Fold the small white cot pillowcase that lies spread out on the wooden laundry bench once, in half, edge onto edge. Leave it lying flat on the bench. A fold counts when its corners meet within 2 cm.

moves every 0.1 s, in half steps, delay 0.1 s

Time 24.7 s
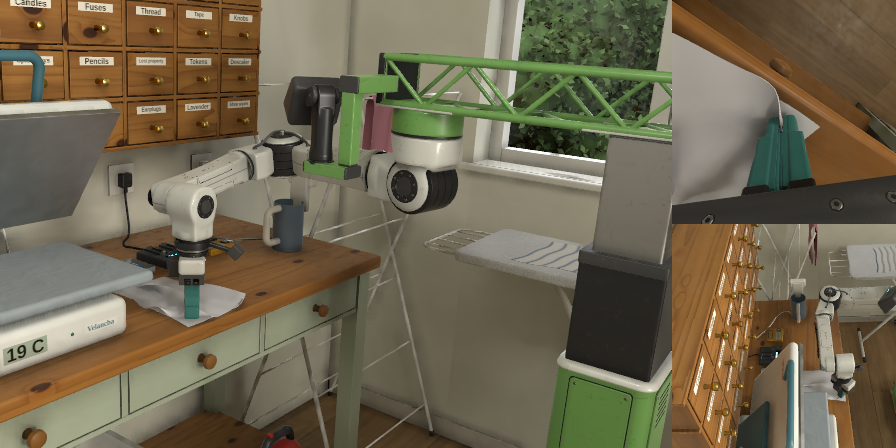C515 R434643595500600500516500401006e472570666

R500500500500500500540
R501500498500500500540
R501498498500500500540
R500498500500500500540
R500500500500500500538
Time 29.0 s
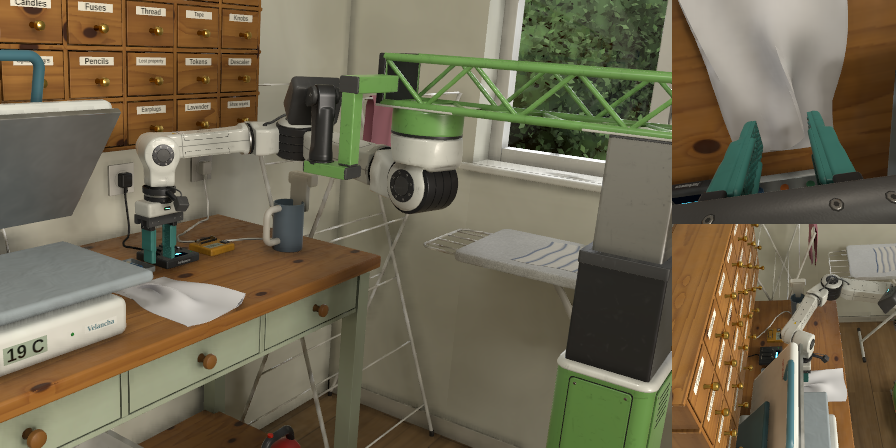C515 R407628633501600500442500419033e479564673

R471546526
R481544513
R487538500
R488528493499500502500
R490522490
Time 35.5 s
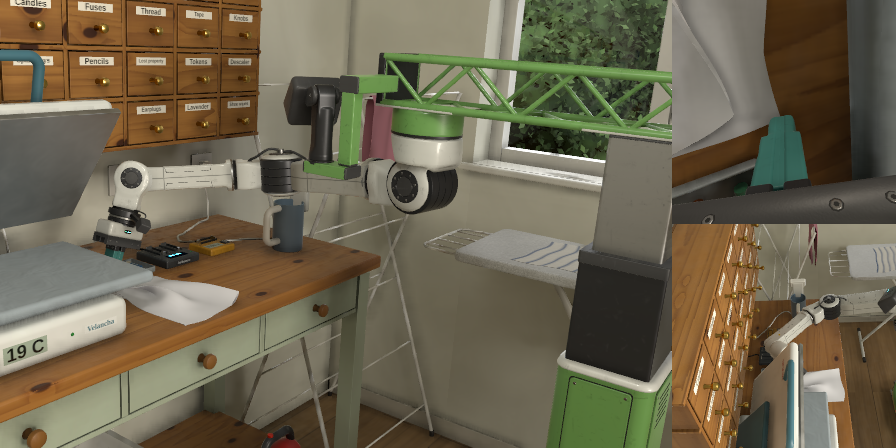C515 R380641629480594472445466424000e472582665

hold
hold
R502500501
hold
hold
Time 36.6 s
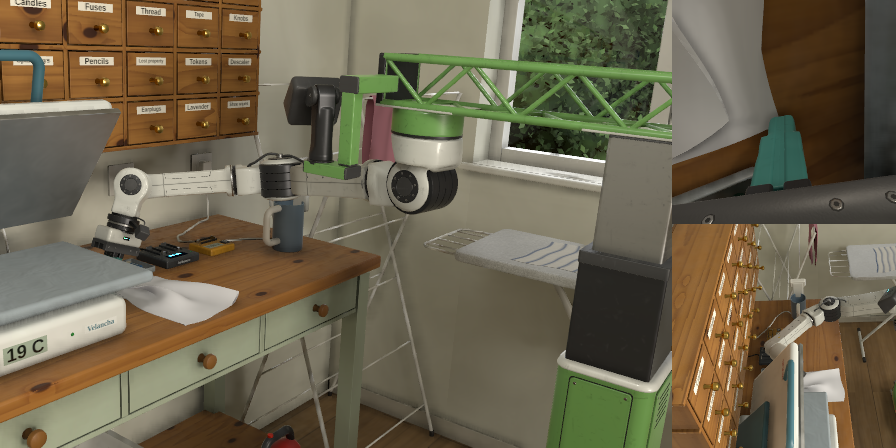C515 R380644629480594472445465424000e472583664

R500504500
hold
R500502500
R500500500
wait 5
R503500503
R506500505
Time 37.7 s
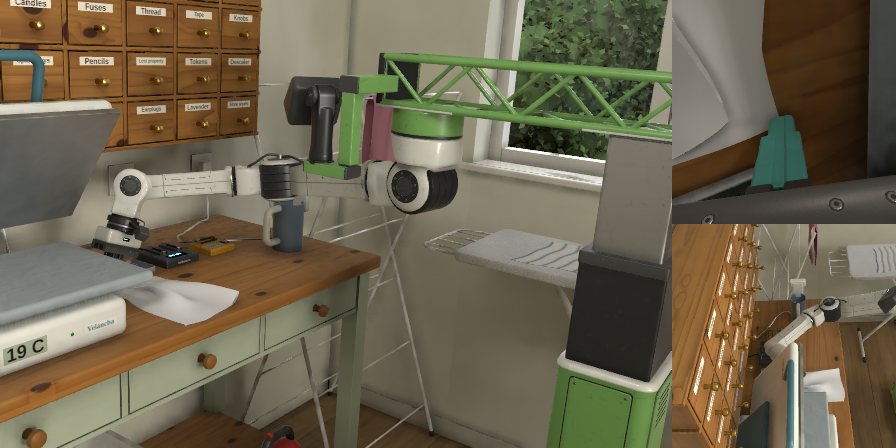C515 R380644629480594472445465424000e472584664

R509500508
R509500508
R510500510
R508500509
hold
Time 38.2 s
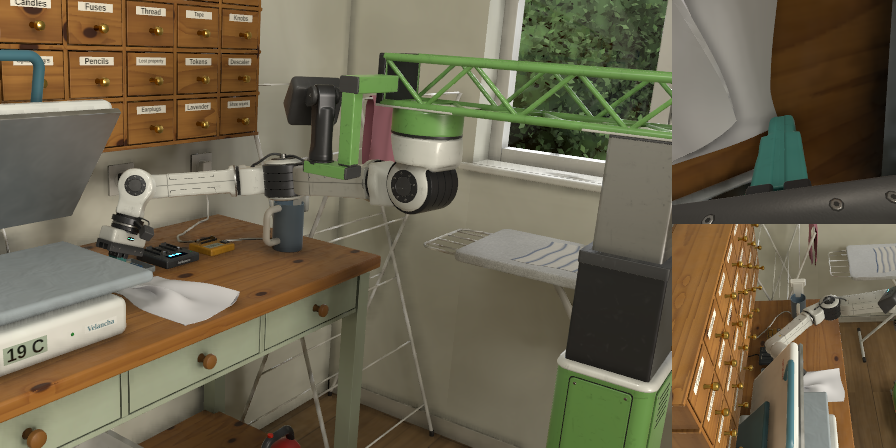C515 R382644631480594472445465424000e474584667

R503498500
R500490500
R500480500
R497468500
R496466502
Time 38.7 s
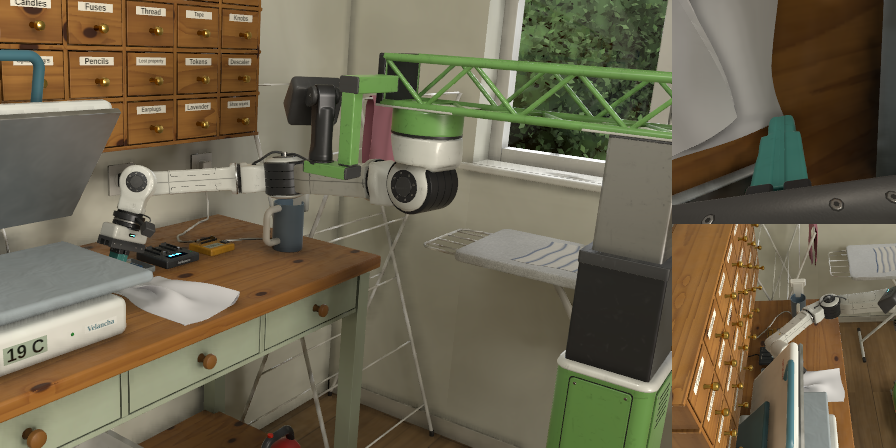C515 R382641632480594472445465424000e474582667

R499476502
hold
hold
hold
R513482513507500495540
R528462526512500492540
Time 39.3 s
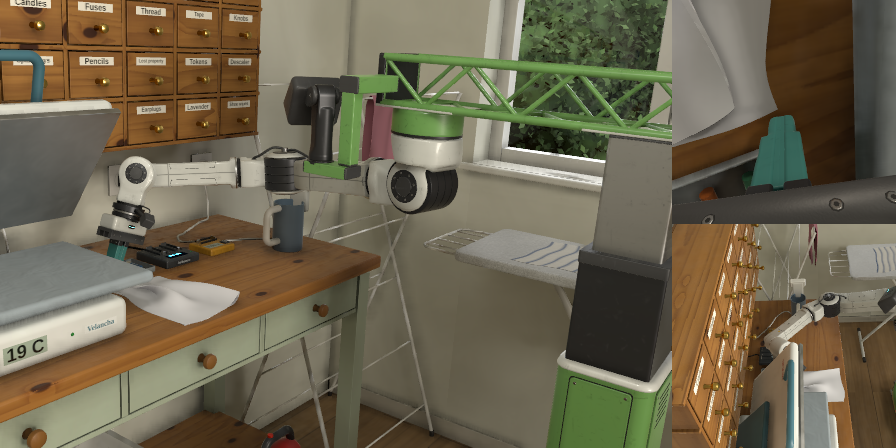C515 R382638632480594472445466424000e474579668

R550442533513500490540
R568438530513500490540
R583438519514500489540
R593446506514500489540
R599456496514500489540
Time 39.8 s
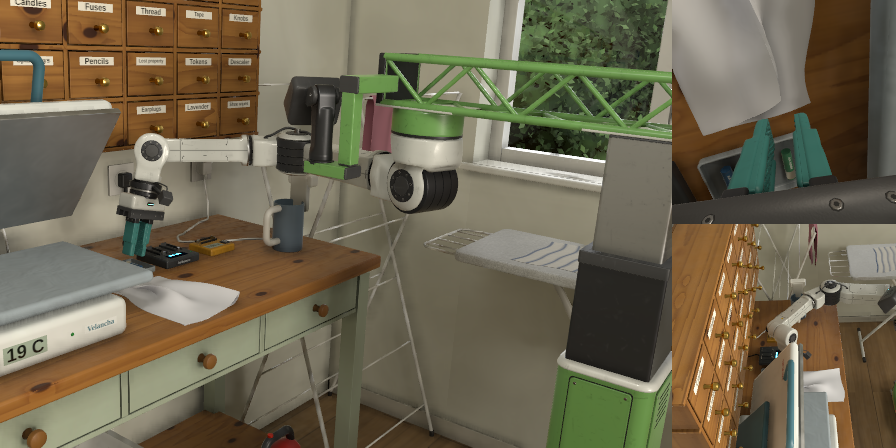C515 R398623638488598484443480420030e483565678

R601466487514500489540
R600474478514500489537
R600482473513500487500
R588488474512500489500
R570494477509500492500
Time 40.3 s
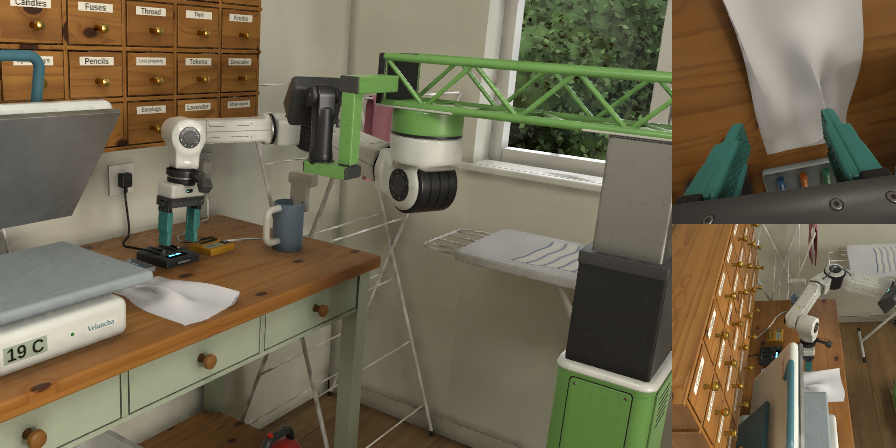C515 R421616635496600496442495419070e492557683

R552498480
R538498485
R520498491
R508500496
hold
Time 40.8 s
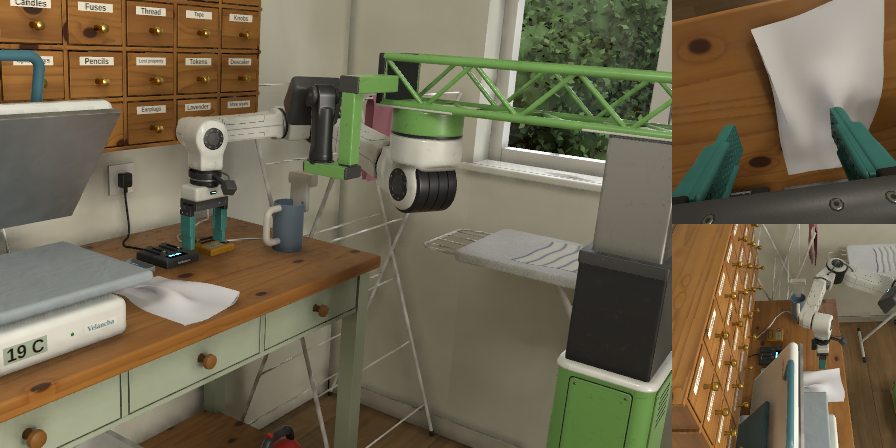C515 R433615631499600500442500419080e495553685

hold
hold
R489502501501498498460
R475508503501498498460
R465516502500500500460
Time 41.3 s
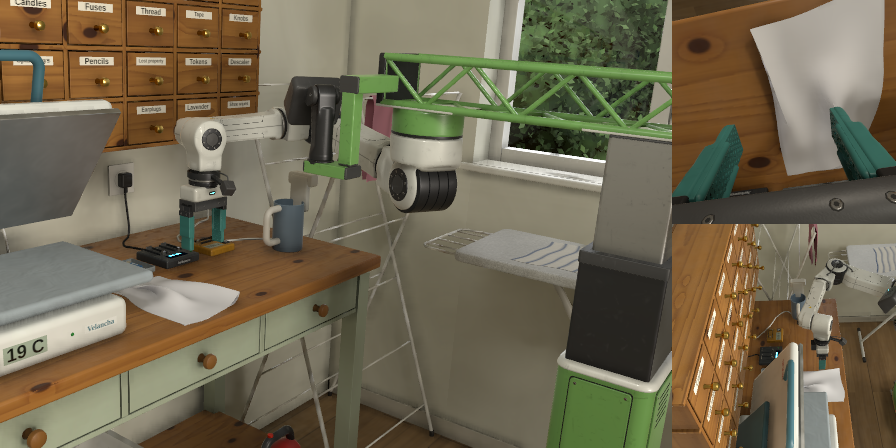C515 R431616631500600500442501418077e493554684

R462524505500500500460
R461532507500500500460
R464540507500500500460
R471546504500500500460
R476548504500500500460
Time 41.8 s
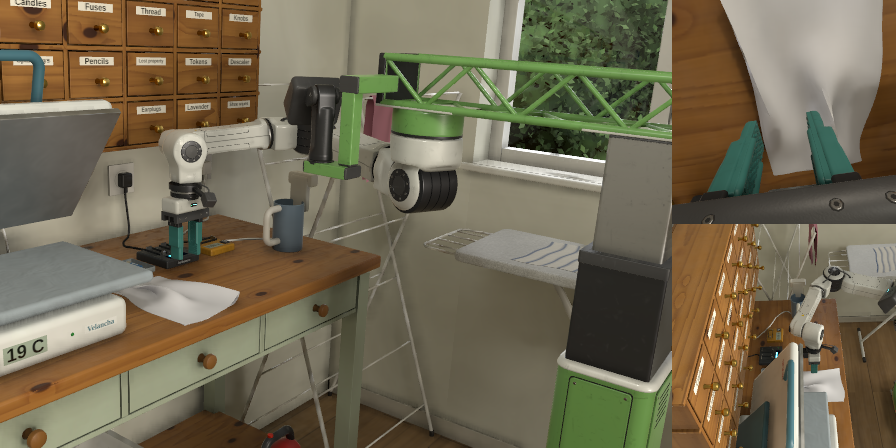C515 R422625632501600500442501418033e488560681

R482550503
R486548504
R492544504
R496542502
R499536502
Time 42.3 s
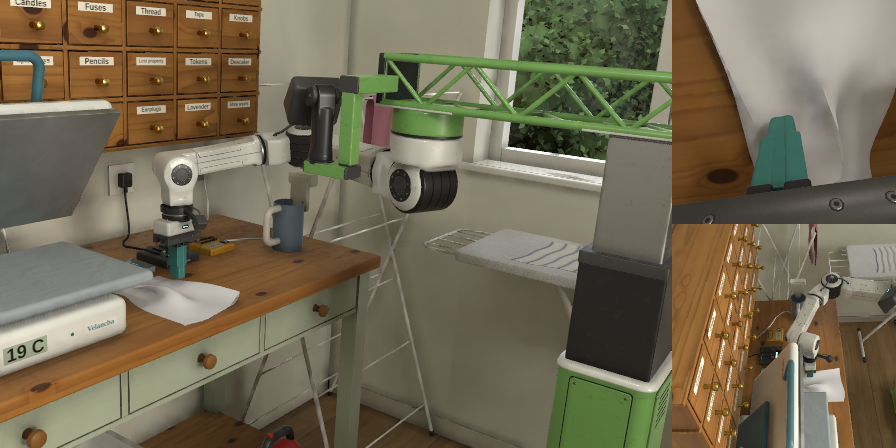C515 R419638633501600500442501418000e485567680

R500530503
R504522508
R509514515
R515506523
R519502531
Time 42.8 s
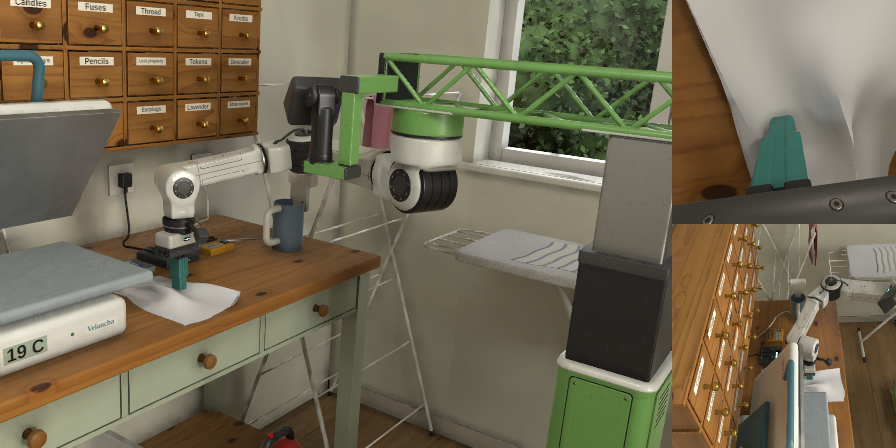C515 R420643636501600500442501418000e487570681

R522500536
R524498537
R524498537
R522500536
R520500532
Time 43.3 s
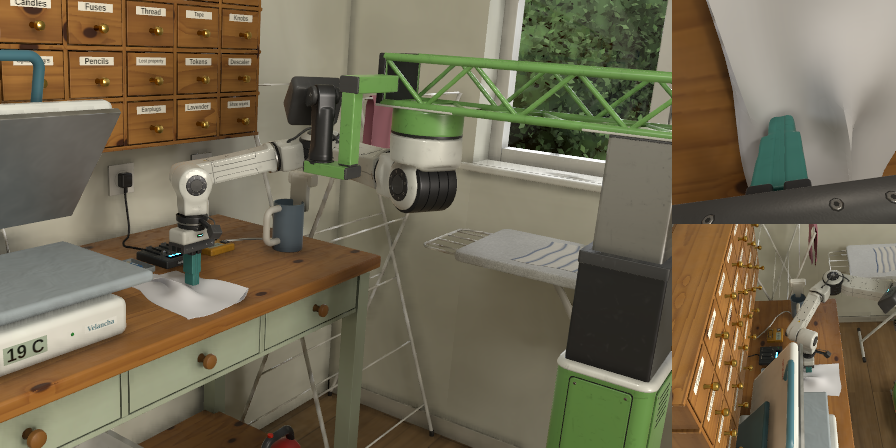C515 R426643645501600500442501418000e495569687

R517498530
R515486523
R511472514
R508452506
R506440499
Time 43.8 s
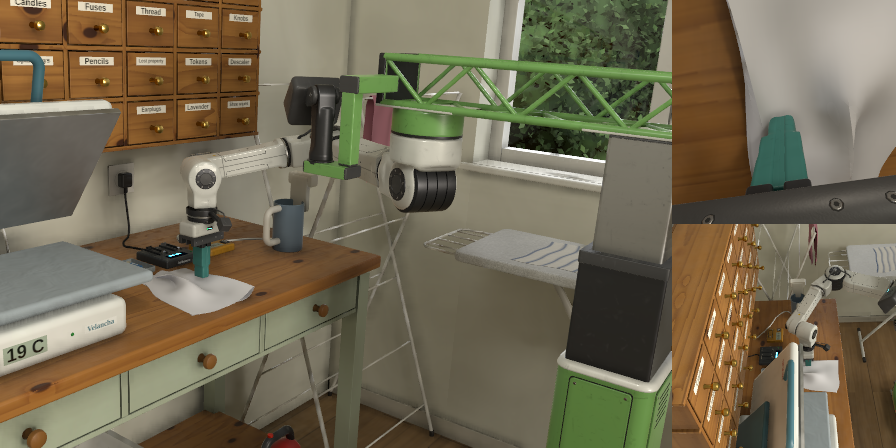C515 R429638651501600500442501418000e500566690

R505442491
R503454490
R504474493500500500500
hold
R500498500
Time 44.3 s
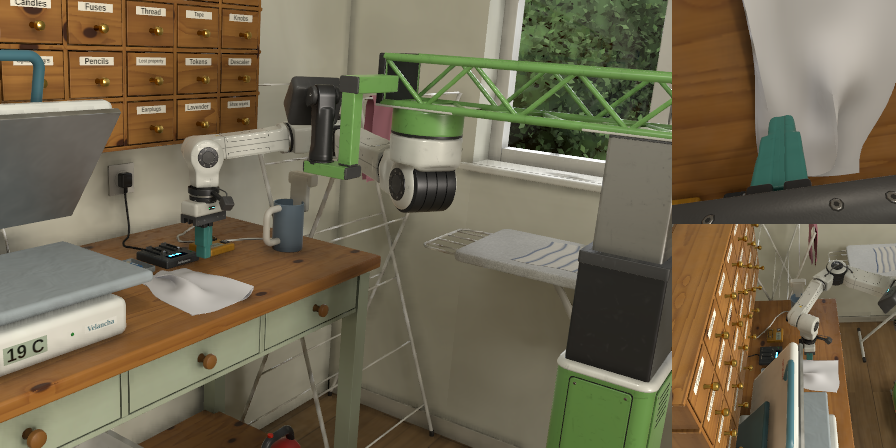C515 R430628649501600500442501418000e501560690

hold
hold
R504482493500500500540
R508462481500500500540
R513448465500500500540
R519446451500500500540
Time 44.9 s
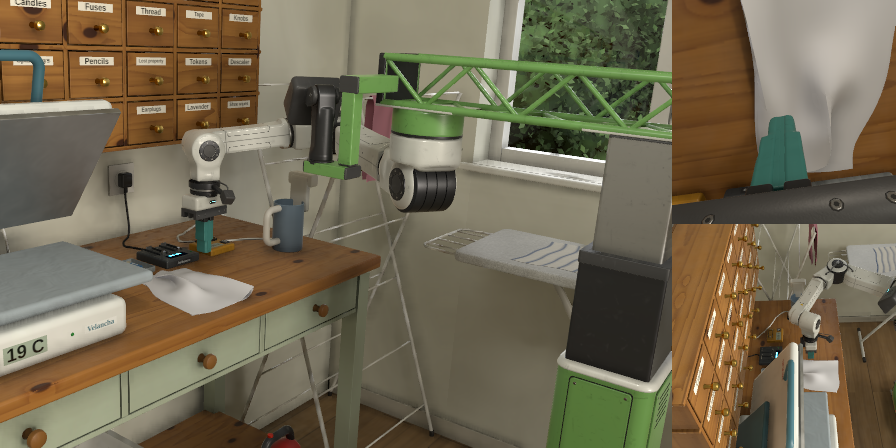C515 R432622645501600500442500418007e501556689

R525450438500500500540
R530460432500500500540
R531472427500500500540
R533478428500500500540
R531486437500500500537
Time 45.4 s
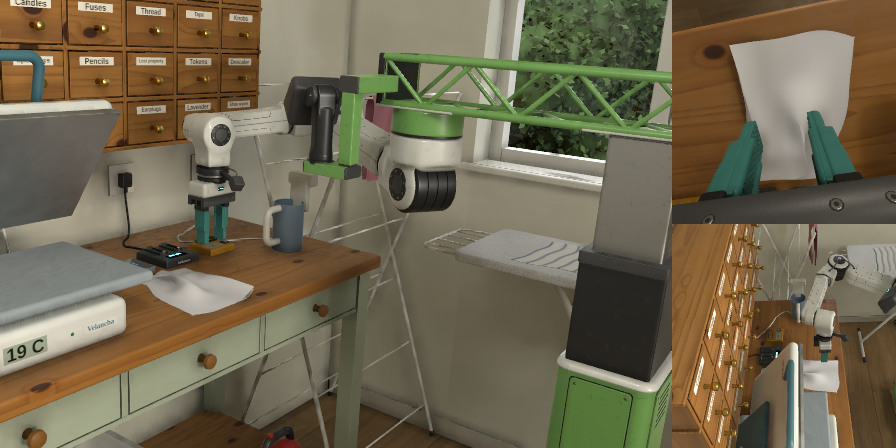C515 R439612628500600500442500418052e497549686

R525492451
R519496464
R516498471
R510500485
hold
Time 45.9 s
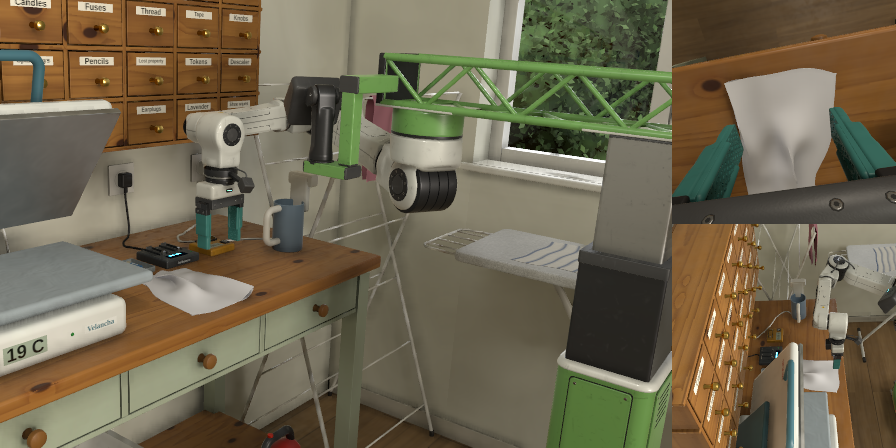C515 R444611619500600501442500418080e495548683

hold
hold
hold
hold
hold
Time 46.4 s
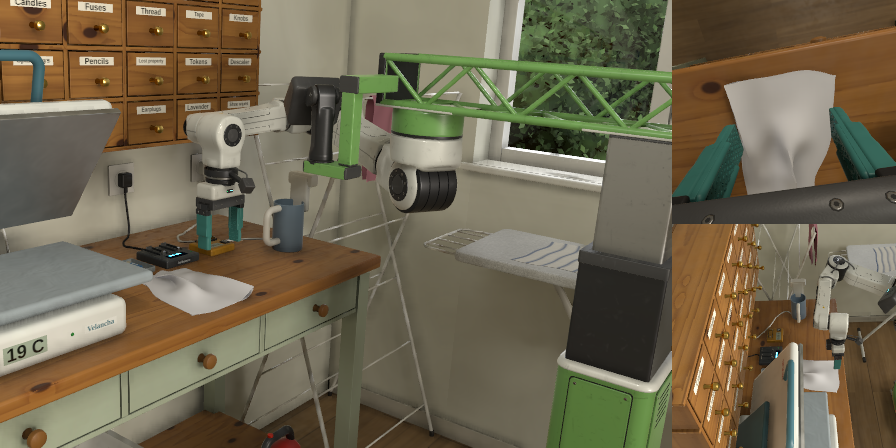C515 R444611619500600500442500419080e495548683

hold
hold
hold
hold
hold
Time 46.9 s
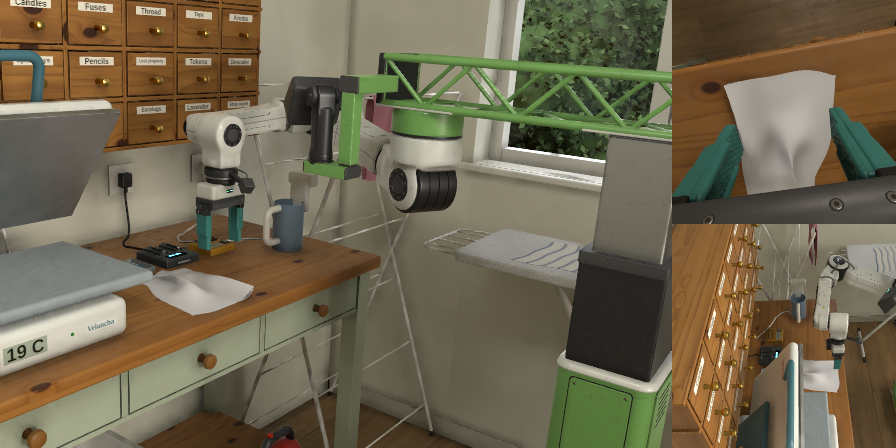C515 R444611619500600500442500419080e495548683

done
